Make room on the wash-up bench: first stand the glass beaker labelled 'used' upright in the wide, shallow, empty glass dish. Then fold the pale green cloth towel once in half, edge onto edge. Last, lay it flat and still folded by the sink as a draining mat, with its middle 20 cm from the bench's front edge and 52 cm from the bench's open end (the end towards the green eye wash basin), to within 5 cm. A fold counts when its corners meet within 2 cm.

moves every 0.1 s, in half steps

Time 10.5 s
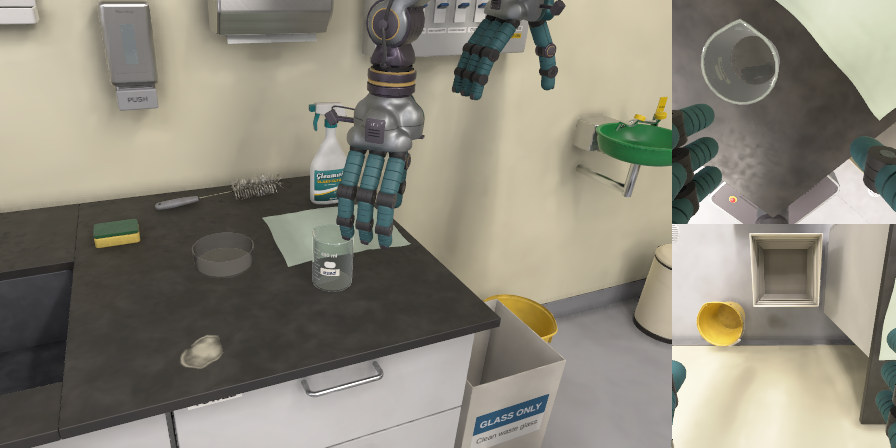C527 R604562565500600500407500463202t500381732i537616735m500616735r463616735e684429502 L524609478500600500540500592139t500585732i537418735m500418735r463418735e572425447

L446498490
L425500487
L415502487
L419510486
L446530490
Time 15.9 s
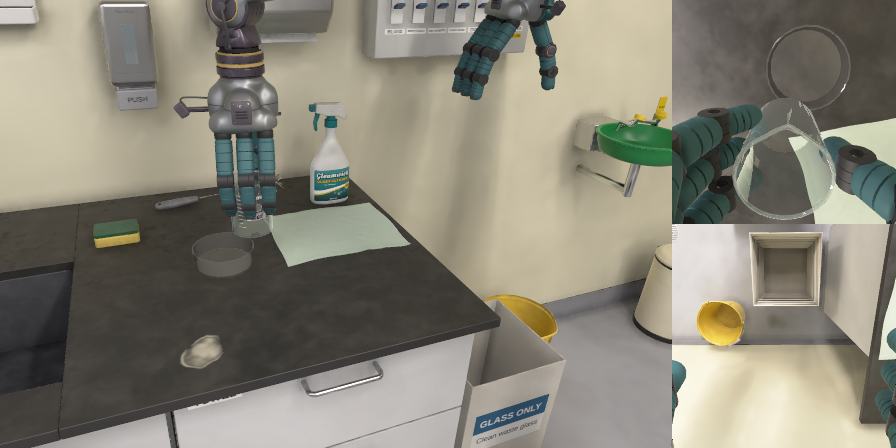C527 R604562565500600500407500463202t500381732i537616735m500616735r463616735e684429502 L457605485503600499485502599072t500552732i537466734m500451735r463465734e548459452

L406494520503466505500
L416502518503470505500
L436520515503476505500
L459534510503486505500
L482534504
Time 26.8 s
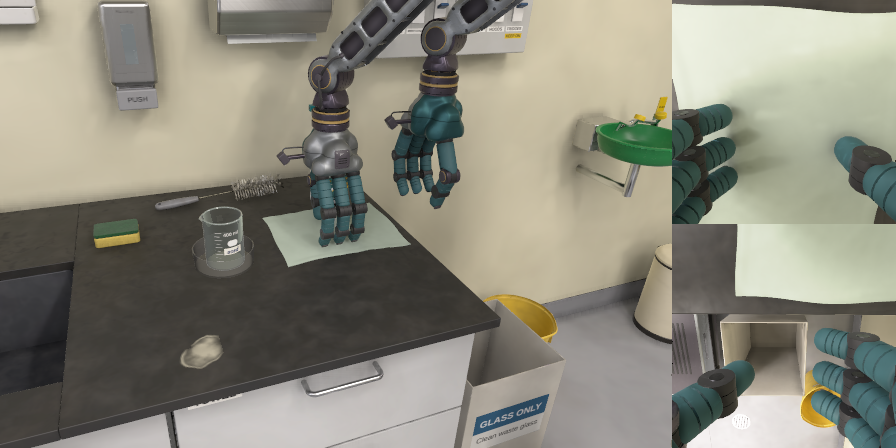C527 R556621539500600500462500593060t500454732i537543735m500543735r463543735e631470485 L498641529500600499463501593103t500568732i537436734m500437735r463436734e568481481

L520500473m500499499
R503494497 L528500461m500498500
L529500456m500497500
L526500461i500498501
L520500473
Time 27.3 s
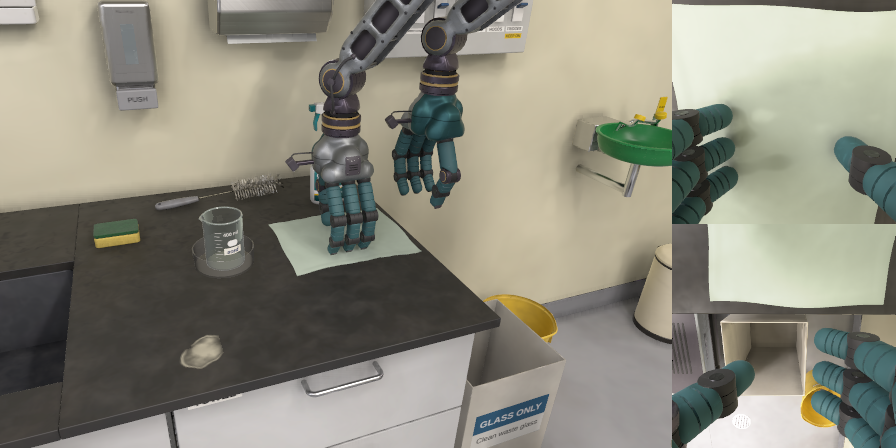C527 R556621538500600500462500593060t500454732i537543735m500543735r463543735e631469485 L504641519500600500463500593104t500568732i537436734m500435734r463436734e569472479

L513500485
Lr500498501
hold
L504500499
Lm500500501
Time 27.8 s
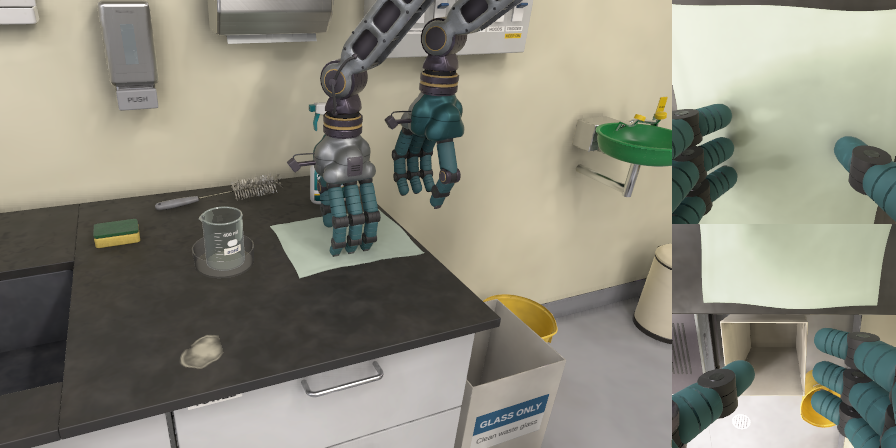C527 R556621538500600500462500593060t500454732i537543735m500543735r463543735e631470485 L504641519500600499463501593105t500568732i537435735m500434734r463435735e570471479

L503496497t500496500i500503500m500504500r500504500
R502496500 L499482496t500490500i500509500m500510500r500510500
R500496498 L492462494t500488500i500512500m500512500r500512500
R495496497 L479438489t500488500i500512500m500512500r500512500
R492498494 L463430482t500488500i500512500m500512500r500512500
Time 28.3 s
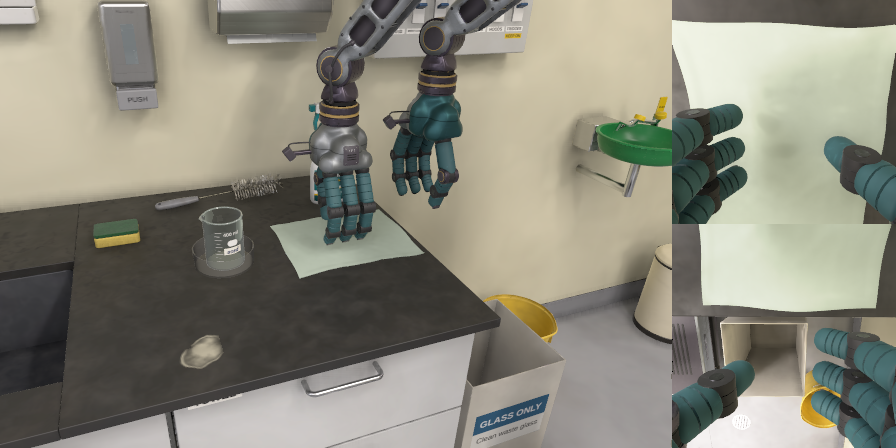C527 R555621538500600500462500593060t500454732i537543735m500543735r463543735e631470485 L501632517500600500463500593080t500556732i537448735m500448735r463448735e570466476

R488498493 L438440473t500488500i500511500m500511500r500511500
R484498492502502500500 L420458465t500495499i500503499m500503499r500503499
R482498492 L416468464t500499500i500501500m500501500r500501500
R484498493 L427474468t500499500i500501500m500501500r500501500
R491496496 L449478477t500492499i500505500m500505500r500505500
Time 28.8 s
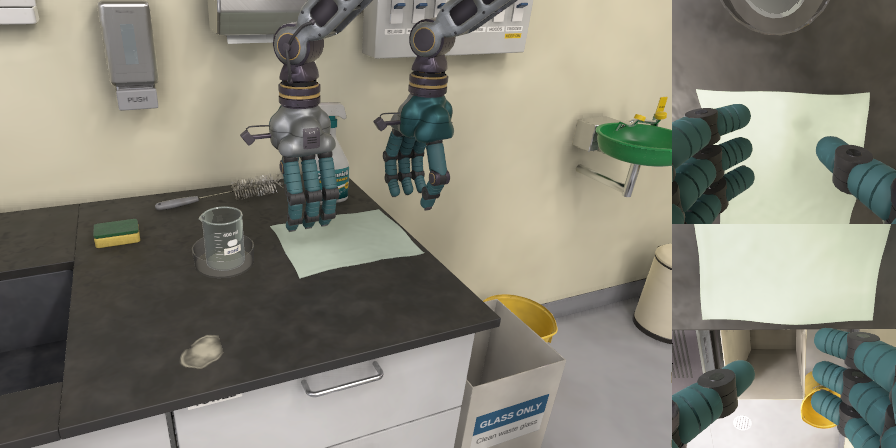C527 R550621537501600500463500593060t500454732i537543735m500543735r463543735e629474483 L483624510501600500463501593066t500549732i537454735m500454734r463455735e561465469

R497496495 L472484486t500497500i500503500m500503500r500503500
L490490494t500496499i500502499m500502499r500503499
L499494496t500501500i500501500m500500501r500499500
R504496499 Li500500501m500500501r500499500
Li500499501
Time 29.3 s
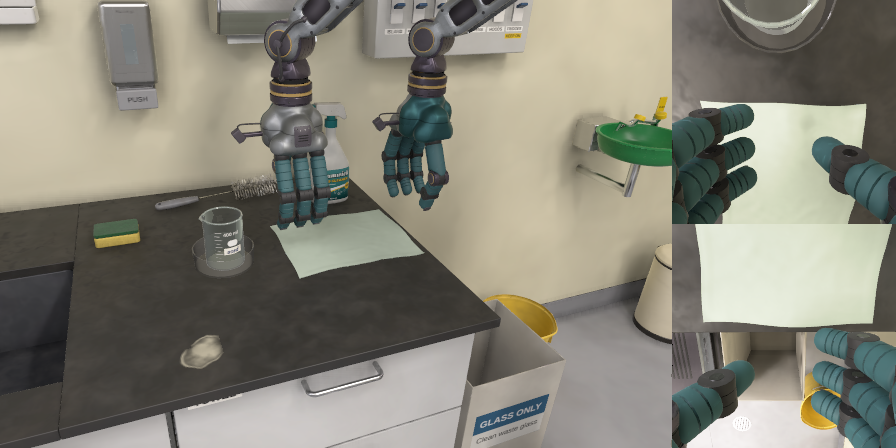C527 R550621536500600500463500593060t500454732i537543735m500543735r463543735e628474483 L478622508501600500463500593059t500544731i537457735m500457735r463458734e558466468

R500498498 L504498499t500501501
R488508495 L506506499m500500499
R475520491500498500500 L508520500500498502500
R459536485500496500500 L509536502
R447548484500496502500 L511546502500496502500
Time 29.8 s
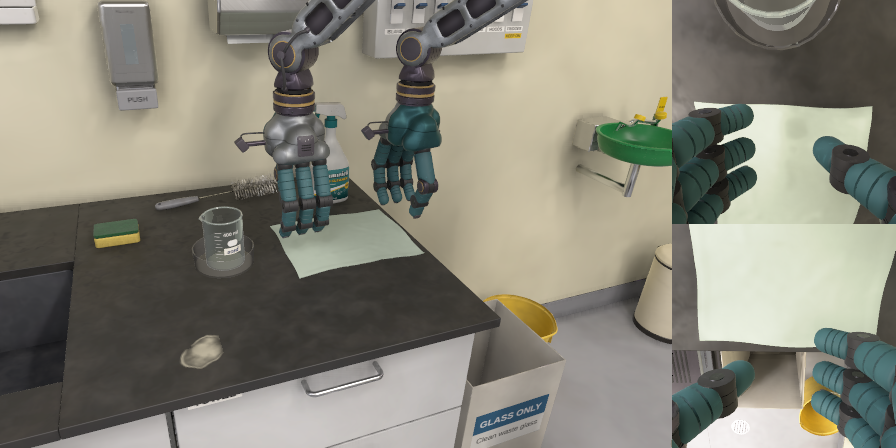C527 R542627534501600500461501592060t500454732i537543735m500543735r463543735e625483482 L480628508500600500462500592060t500545732i537457735m500457734r463457734e558469469

R449554483 L511550502
R462552486 L508546500
R478540493 L508536498
R493528497 L504522499
R500510500 L504508499
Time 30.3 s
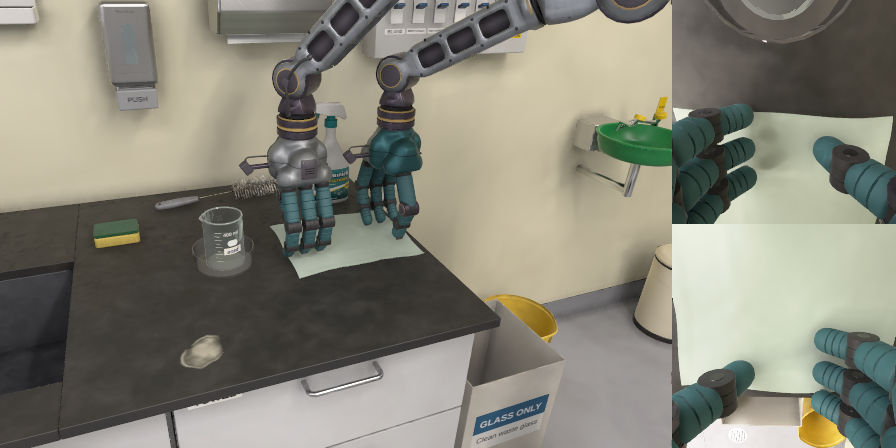C527 R534639532501600500461501592060t500454732i537543735m500543735r463543735e621505480 L481640509499600500461500592060t500545732i537457735m500457734r463457734e557477471

L504498499
hold
hold
hold
hold
R503498497 L504498499
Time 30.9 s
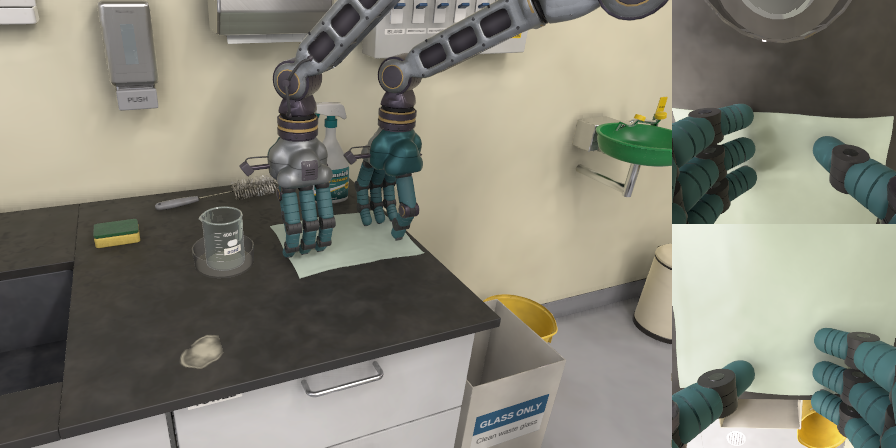C527 R534639532500600500461500592060t500454732i537543735m500543735r463543735e622504480 L481640509499600500461500592060t500545732i537457735m500457734r463457734e557477471

R505502497 L506500499
R505506497 L504504499
R506506499 L502504500
L501504498
L501504498
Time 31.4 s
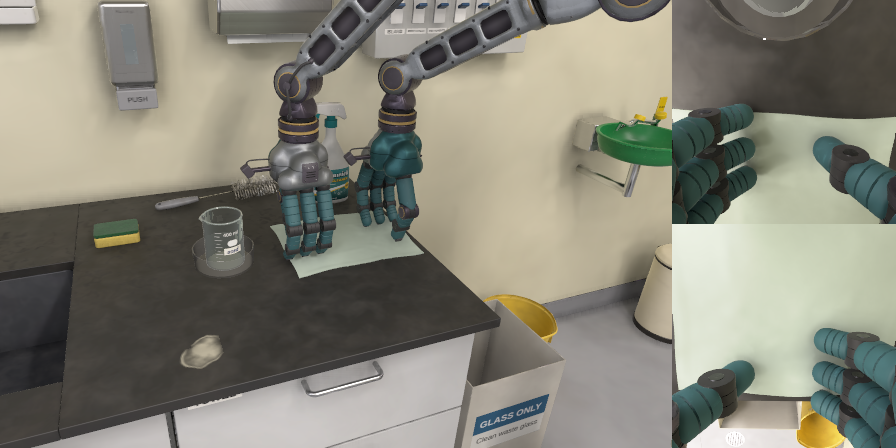C527 R534640532500600501461499592060t500454731i537543735m500542734r463542734e621504480 L481641509499600500461500592060t500545732i537457735m500457734r463457734e557478471

hold
hold
L503504497502500500500
hold
Rt500500501
hold
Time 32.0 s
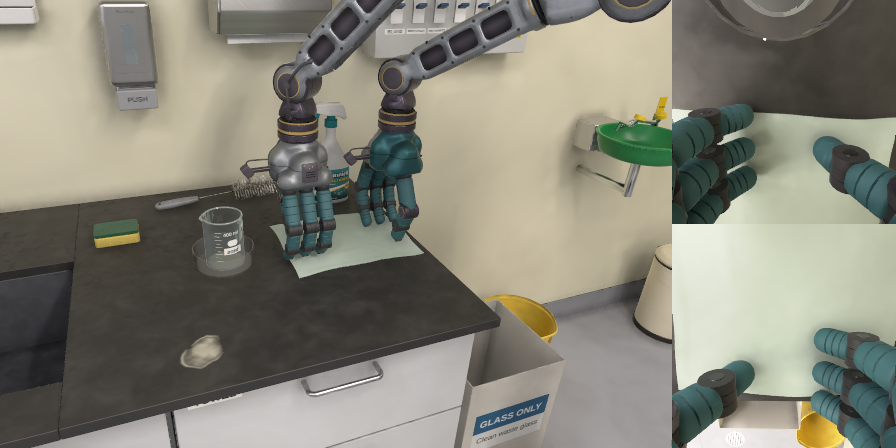C527 R534640532500600501461499592060t500454732i537542735m500542734r463542734e621505480 L481641509500600500460500592060t500545732i537457735m500457734r463457734e557479471

Rt500501501r500501501
Li500500499
Rt500502500i500499500m500500501 Lt500498500i500501500r500501501
Rt500506500i500495500m500495500r500495500 Lt500495499i500505500m500504500r500504500
L503504497500500500500i500504500
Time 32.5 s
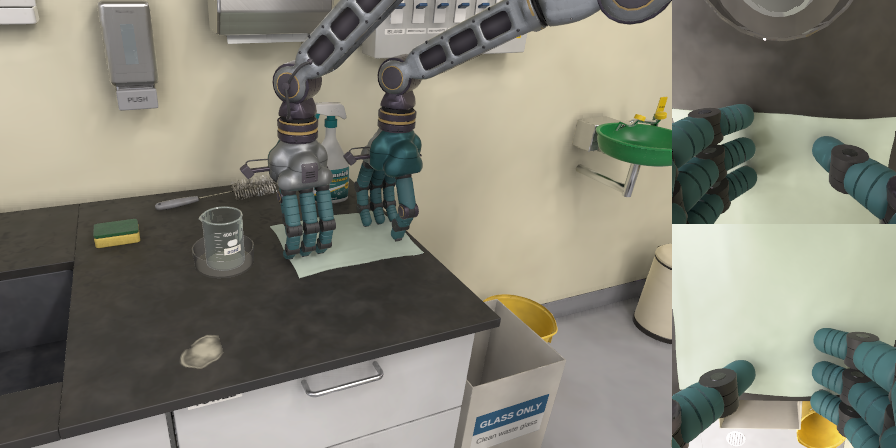C527 R534640532500600500461500592057t500456732i537541735m500541735r463542735e621505480 L481641508500600500461500592058t500544732i537458734m500458734r463458734e557479471

R507504496t500506500i500495500m500495500r500495500 Lt500495500i500504500m500504500r500505500
Rt500506500i500495500m500495500r500495500 L504504499t500496500i500504500m500504500r500504500
Rt500506500i500495500m500495500r500495500 Lt500496500m500504500r500504500
Rt500505500i500495500m500495500r500495500 Lt500496500i500504500m500504500r500504500
Rt500505500i500495500m500495500r500496500 L503504497t500496501i500504501m500504501r500504501
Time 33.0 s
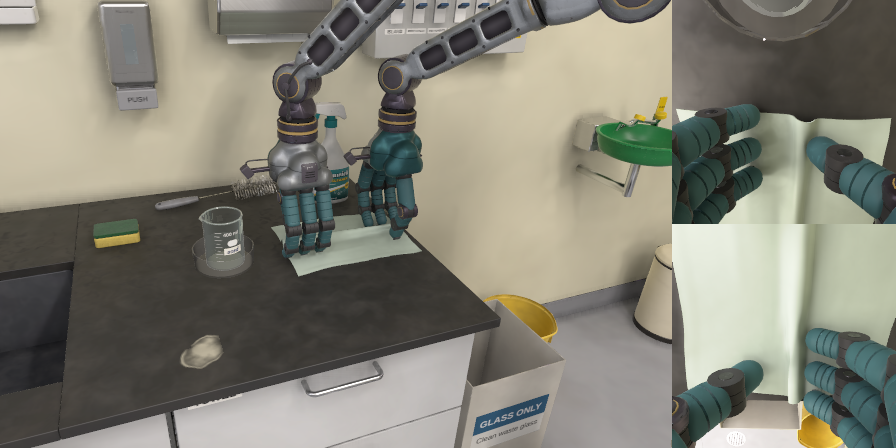C527 R534640532500600500461500592041t500464732i537534734m500533734r463533734e622505480 L481641509500600500461500592045t500538731i537464734m500464734r463464734e557479471

R506506499t500505500i500495500m500495500r500496500 Lt500496501m500504501r500504501
Rt500505500i500495500m500495500r500496500 Lt500496500i500504500m500504500r500504500
Rt500505500i500495500m500495500r500496500 Lt500495500i500505500m500505500r500505500
R505504497t500505500i500495500m500496500r500496500 Lt500495500i500505500m500505500r500505500
Rt500504500i500495500m500496500r500496500 Lt500495500i500504500m500505500r500504500
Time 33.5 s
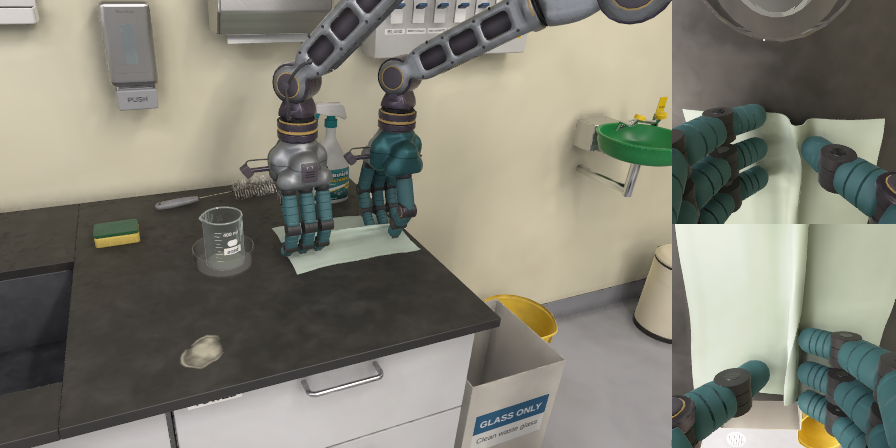C527 R534640532500600500461500592027t500471732i537526734m500526734r463527734e622505480 L481641509500600500461500592033t500532732i537471734m500471734r463471734e557479471

Rt500504500i500495500m500496500 Lt500495500i500504500m500505500r500505500
Rt500504500i500495500m500496500r500497500 Lt500495500i500504500m500504500r500504500
R506506499t500504500i500495500m500496500r500497500 Lt500495500i500504500m500504500r500504500
Rt500504500i500495500m500496500 Lt500496500i500504500m500504500r500504500
Rt500503501i500496501m500496501r500497501 Lt500496500i500504500m500504500r500504500
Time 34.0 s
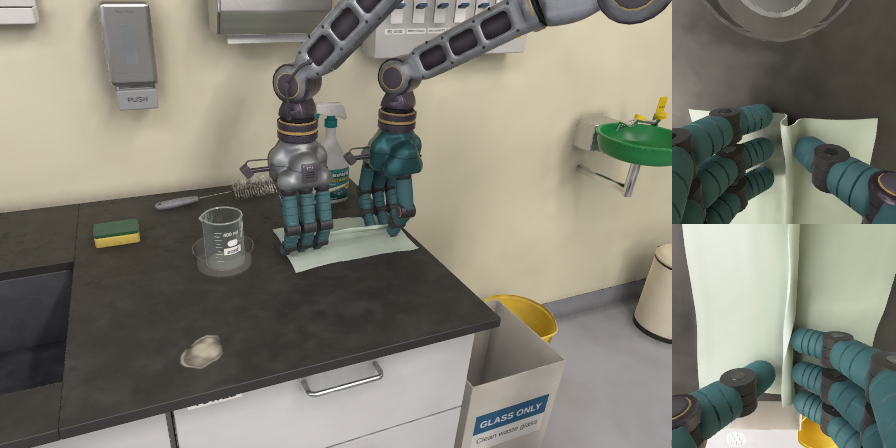C527 R534640532500600500461500592015t500477731i537519734m500520734r463522734e622505480 L481641509499600500461500592019t500525731i537477734m500478734r463477734e557479471

R507504496t500503501i500496501m500496501r500497501 Lt500496500i500504500m500504500r500504500
R507504496t500503501i500495500m500496500r500497501 Lt500496501i500504501m500504501r500504501
Rt500504500i500494500m500495500r500496500 Lt500496501i500503501m500504501r500504501
Rt500505500i500494500m500495500r500495500 Lt500496500i500504500m500504500r500504500
Ri500494500m500495500r500495500 Lt500495500i500505500m500505500r500505500
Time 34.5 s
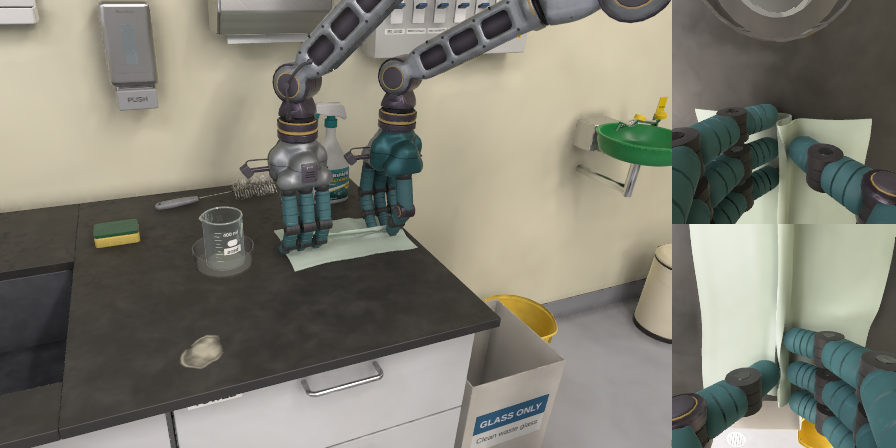C527 R534640532500600500461500592006t500481732i537511735m500515735r463517734e622505480 L481641509499600500461500592007t500519732i537482735m500484735r463484735e557479471

R506506499t500499500i500494499m500499499r500495500 Lt500495500i500505500m500505500r500505500
Ri500495499m500499499r500495500 Li500504500m500505500r500505500
Rr500495500 Lt500496500i500505500m500505500r500505500
Ri500498500r500495500 Lt500501500i500505500m500501500r500505500
Rr500495500 Li500505500r500505500
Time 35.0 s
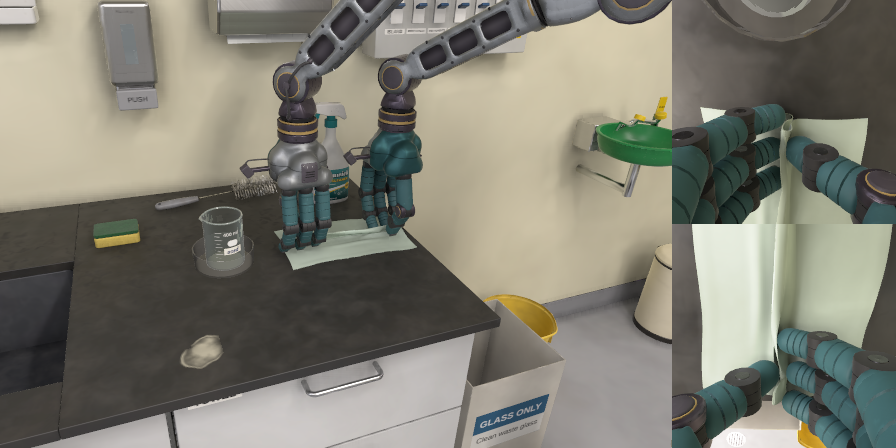C527 R534640532500600500461500592006t500480732i537506734m500515735r463509734e622505480 L481641509499600500461499592000t500516732i537490734m500487735r463491735e557479471

Rr500496500 Li500505500r500504500
Rt500503499i500498499m500498499r500500499 Lt500497499i500500499m500502499r500501499
Rt500507498i500496499m500496499r500499499 Lt500493498i500501499m500504499r500502499
Rt500510496i500494497m500494498r500497498 Lt500489496i500502498m500506498r500503498
Ri500495498r500497499 Lt500489496i500503499m500507498r500504498
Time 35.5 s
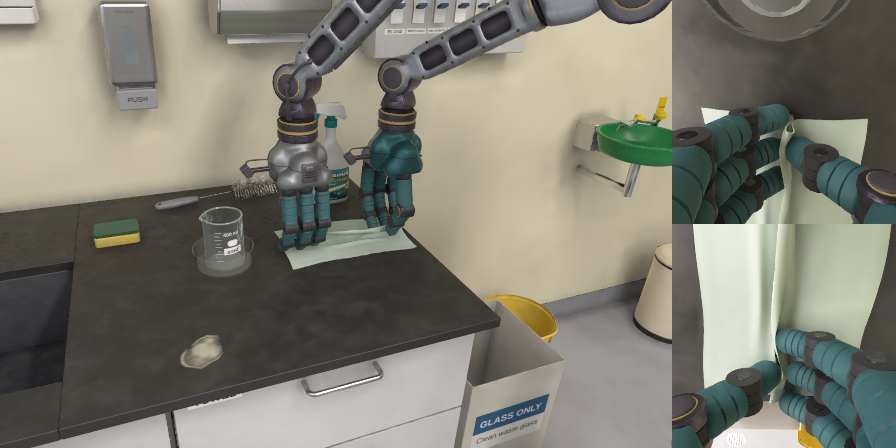C527 R534640532500600500461500592001t500484730i537503734m500513734r463506733e622505480 L481641509499600500461500592000t500515731i537493733m500487735r463494734e557479471

hold
hold
L505504495
hold
hold
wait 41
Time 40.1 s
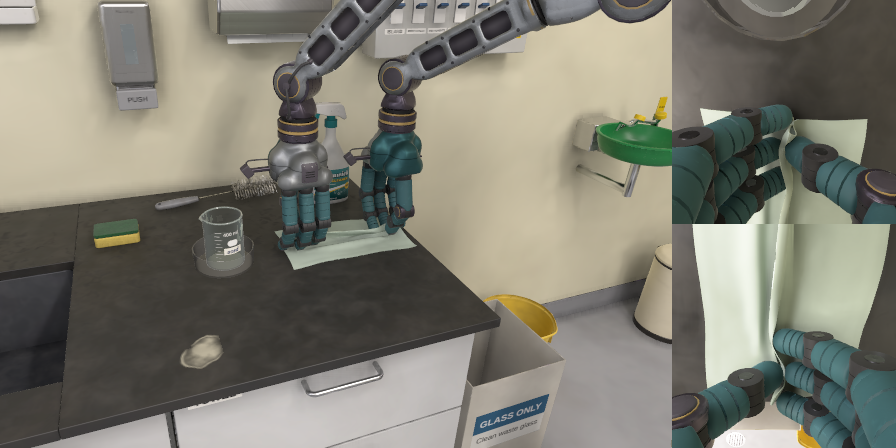C527 R534640532500600500461500592000t500485730i537502733m500513734r463504732e621505480 L481641509499600500461500592000t500515731i537496733m500487735r463495733e557479471

R505484495502498501500 L503486493502500500500
R504464493505498503500 L502464491504500501500
R502432489509500504500 L500430490509500504500
R503408485513500503500 L501406487514498505500
R497396480515500505500 L496394484516500507500
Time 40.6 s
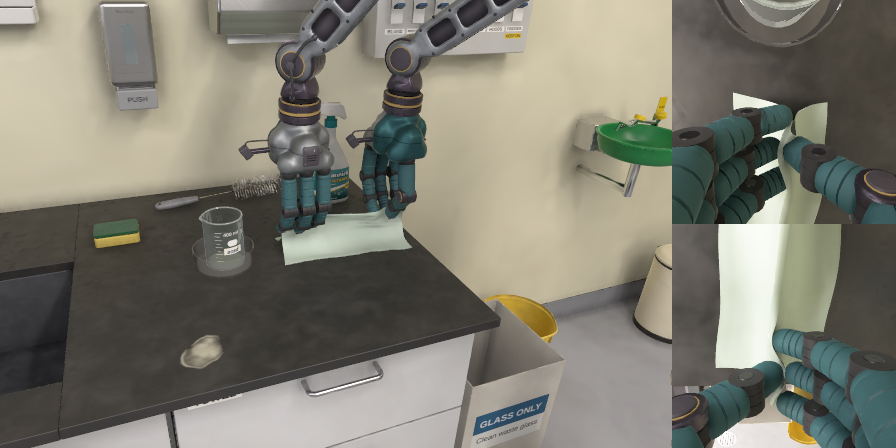C527 R533626530496600508461491591000t500485730i537501733m500513734r463504732e621485475 L480626507496600509461491591000t500513731i537496733m500486736r463496733e557464466

R494400475518500506500 L491396478516500507500
R486404466522502507500 L483400471522502507500e491418434
R481412455529502508500 L478410460527504508500e483424420
R483450438526502506500t500506498 L478450441525502509500e459450407
R491496426520502506500 L483496430520502506500e440482403
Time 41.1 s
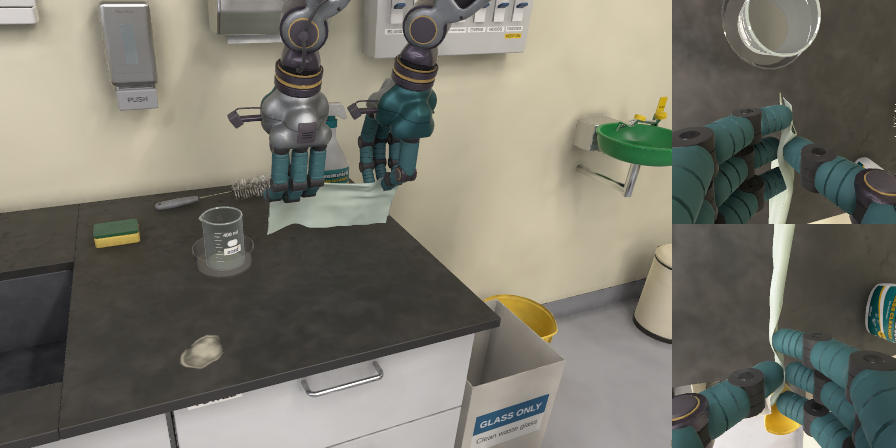C527 R529606519487595529464468588000t500485730i537501733m500513734r463504732e620458452 L476607497487595529464469588000t500513731i537496733m500486736r463496733e555439445

R498542429513502501500 L493538428513502501500
R504564429t500506498i500498499 L498560429506500501500
R508566430m500494498r500499500 L504564429
R510556428 L505554427500500498500
R511550425t500507497 L506546422
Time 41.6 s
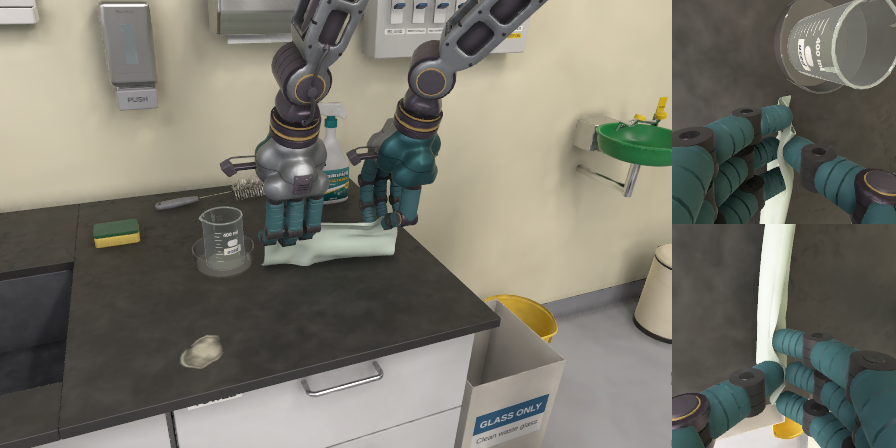C527 R529622500486594533465465587000t500485730i537501733m500514734r463503732e614464434 L475622479487594532465466587000t500513731i537496733m500486736r463496733e541443426

R509550424498500499500 L506546421500500498500
R508546428 L503546425
R507542435 L502542432
R508538437 L501538436500498500500
R509536440 L502534438
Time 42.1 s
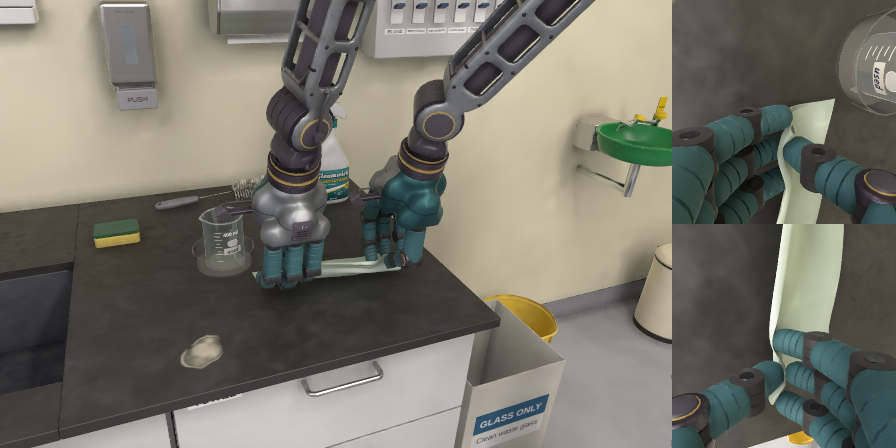C527 R529634482487594532465465587000t500485730i537501733m500514734r463503732e610470421 L476634461487594531465466587000t500513731i537496733m500486736r463495733e531450410

R508528449 L504528446
R508522463 L502522458
R506510480 L501510477
hold
hold
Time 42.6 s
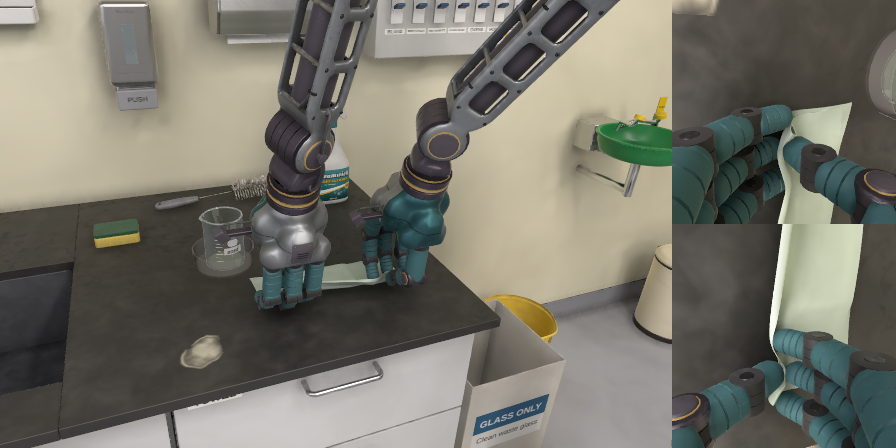C527 R530638475487594532465465587000t500485730i537502733m500514734r463503732e609474415 L477639454487594531465466587000t500513731i537496733m500486736r463495733e527454401

hold
L500498498
hold
hold
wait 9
Rt500502499i500503501m500499499r500505501
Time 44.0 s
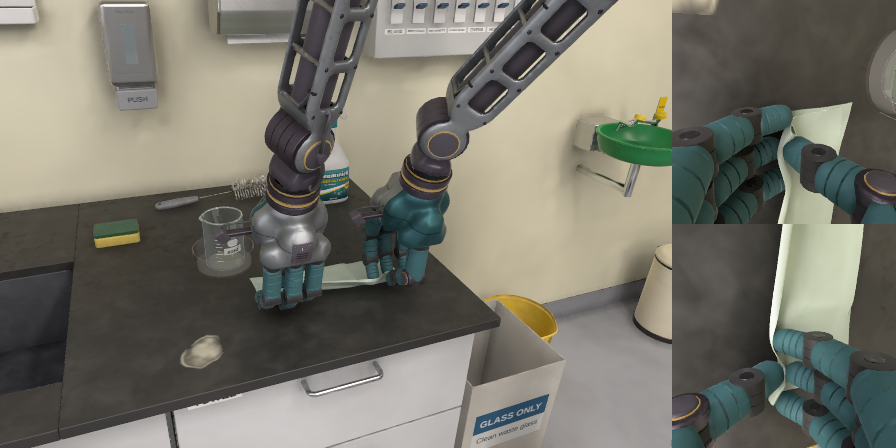C527 R530638475487594532465466587000t500485730i537502733m500514734r463503732e609474416 L477639454487594531465466587000t500513731i537496733m500486736r463495733e527454401

R506496499t500486501i500519502m500514501r500520502
Rt500469502i500539502m500524501r500539503
R503494497t500469502i500533500m500521500r500531501
Rt500469502m500520500r500520500 Li500501500
R505498495t500474501i500515499m500515499r500513499
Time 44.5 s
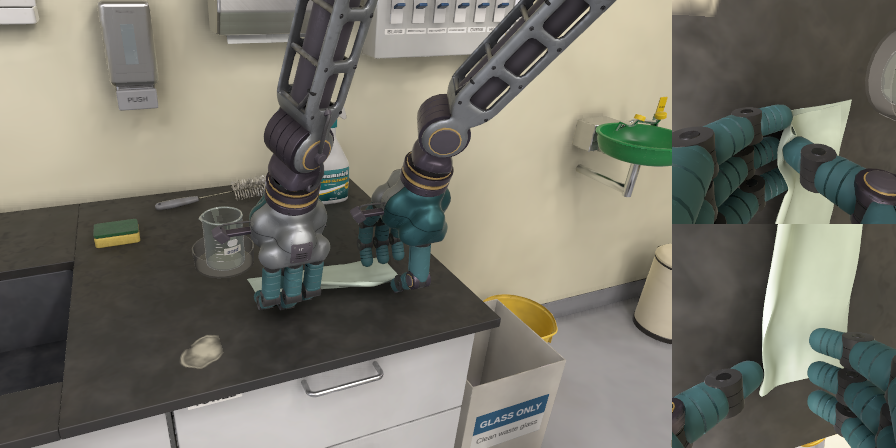C527 R530637475487594532465466587051t500461730i537539734m500540735r463540735e610473415 L476639454487594531465466587000t500513731i537496733m500485736r463497732e527454402

R509494486t500475501i500510500m500511500r500509500 Lr500501500
R511484479t500478502m500505500
R511470479t500482502
R507452486e510470498 L501494498
R503426497t500505500e516454507 L492494494500502500500m500510497
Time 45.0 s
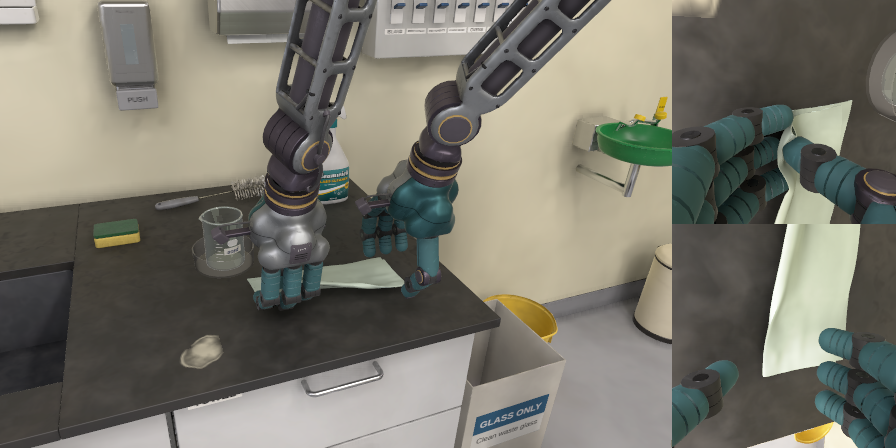C527 R532629471486594532465465587083t500437732i537547734m500547735r463547735e612466413 L476639454487594531465466587000t500513731i537497733m500485736r463497733e527454402

R500408508t500511500 L479496489500504500500
R505404519497500497500t500512500 L463498482500508500500
R513404530493500496500 L449496477500510500500t500491497m500510496r500501500
R527412543486500493500 L440496473500510500500
R536418555479500491500 L436496472500510502500
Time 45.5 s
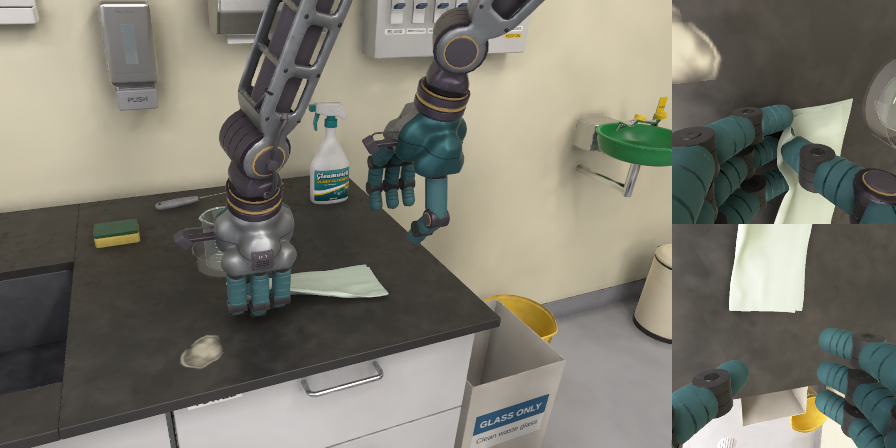C527 R535606479489596526463472589071t500449732i537547734m500548735r463547735e620447422 L463639448491594532472466590000t500512731i537497733m500485737r463498733e526458406

R541430560477502489500 L432496473499510504500i500501500m500511496
R538438555479502491500 L432496475499510504500m500512496r500501500
R530456540484500493500 L431494477501512504500
R521468526488500495500 L430496475501512504500t500491496
R512484509 L430496475500510502500
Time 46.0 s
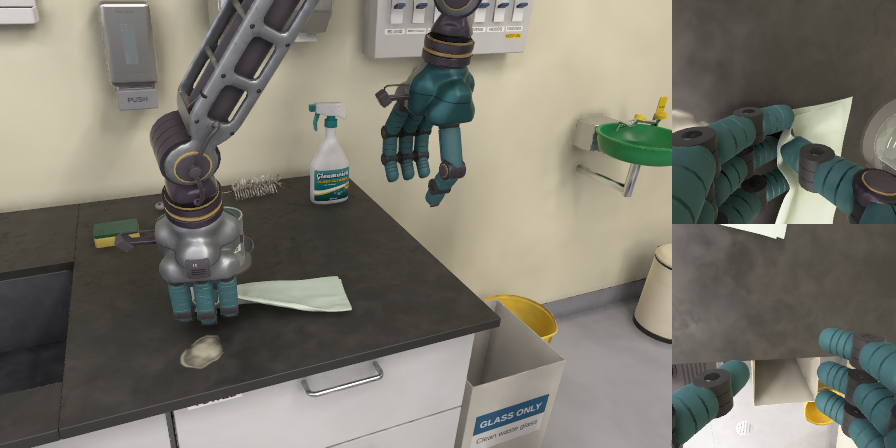C527 R543594489494599512462486592070t500449732i537547734m500548735r463547735e629438445 L444639442495594533483467593000t500512731i537497733m500485737r463499733e522469407

R505492503 L429496480501510504500
L428496484501510504500
L429496486501510504500
L429496488501510504500
L431496487501510506500
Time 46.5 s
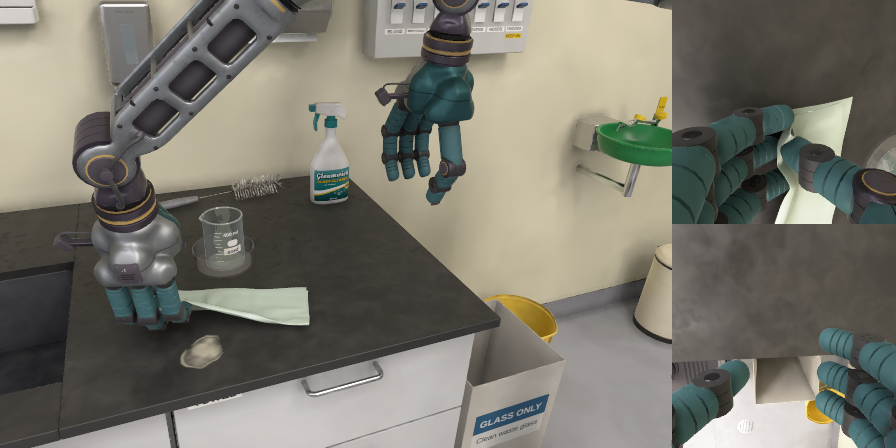C527 R543594490495599512462487592070t500449732i537547734m500548735r463547735e630438446 L424639438499594533493467594000t500512731i537497733m500484737r463499733e517488405

L438496488501508506500
L443496493501508506500
L455496494501506504500
L470498497503504503500
L487498497
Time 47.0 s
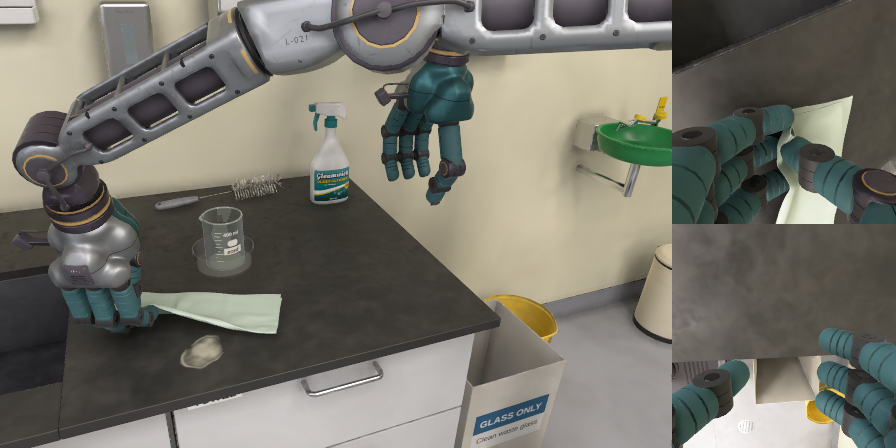C527 R543594490495599512462487592070t500449732i537547734m500548735r463547735e630438446 L412639436501595532499468595000t500512731i537497733m500484737r463499733e515512400

hold
hold
hold
hold
hold
hold
